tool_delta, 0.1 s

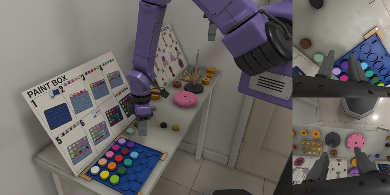R 291 246 970, 0 100 0, -23 0 -97, 60. L -19 494 623, 0 100 0, 18 0 -98, 34. Base. Camera 1335, 0 50 87, 100 0 0

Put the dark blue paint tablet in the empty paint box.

R500500500 L521449497500500510500 B500500500
